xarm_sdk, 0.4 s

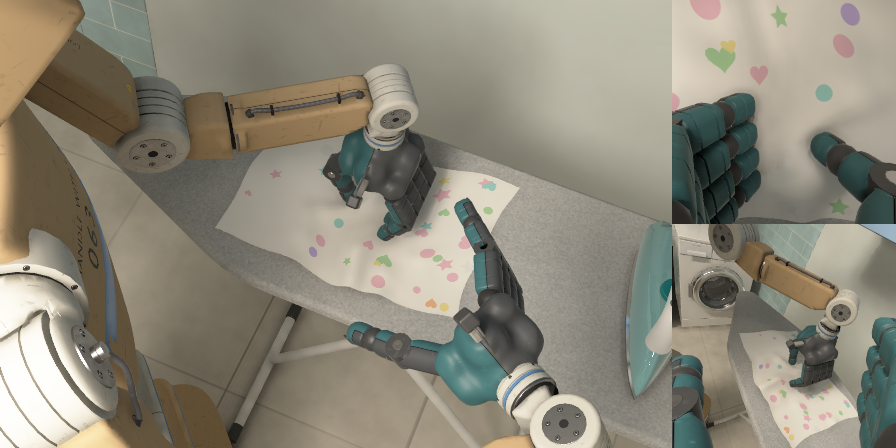R 460 -152 1205, -14 93 -34, 90 26 34, 156, tips 0 -96 181, 43 93 184, 14 93 184, -14 93 184, -43 93 184. L 549 144 905, 0 0 -100, -70 71 0, 51, tips 0 40 179, 43 -37 183, 14 -37 183, -14 -37 183, -43 -37 183. Camera 113 -587 2240, 23 46 -86, 92 -38 5
right.set_servo_cartesian([459.8, -152.0, 1205.3, 134.6, -61.4, 147.5])
right.set_gripper_position(850)
right.move_thumb(0.0, -95.9, 180.6)
right.move_index(42.7, 93.0, 183.6)
right.move_middle(14.2, 93.0, 183.6)
right.move_ring(-14.2, 93.0, 183.6)
right.move_little(-42.7, 93.0, 183.6)
left.set_servo_cartesian([549.3, 143.5, 905.4, -180.0, 0.3, -135.4])
left.set_gripper_position(277)
left.move_thumb(0.0, 40.1, 178.8)
left.move_index(42.7, -36.8, 182.5)
left.move_middle(14.2, -36.8, 182.5)
left.move_ring(-14.2, -36.8, 182.5)
left.move_little(-42.7, -36.8, 182.5)

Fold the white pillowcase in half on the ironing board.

right.set_servo_cartesian([460.3, -152.4, 1205.1, 134.8, -61.4, 147.3])
right.move_thumb(0.0, -95.8, 180.6)
right.move_index(42.7, 92.8, 183.7)
right.move_middle(14.2, 92.8, 183.7)
right.move_ring(-14.2, 92.8, 183.7)
right.move_little(-42.7, 92.8, 183.7)
left.set_servo_cartesian([544.0, 147.8, 902.7, -179.8, 0.2, -135.5])
left.set_gripper_position(167)
left.move_thumb(0.0, 27.7, 177.6)
left.move_index(42.7, -27.6, 182.7)
left.move_middle(14.2, -27.6, 182.7)
left.move_ring(-14.2, -27.6, 182.7)
left.move_little(-42.7, -27.6, 182.7)
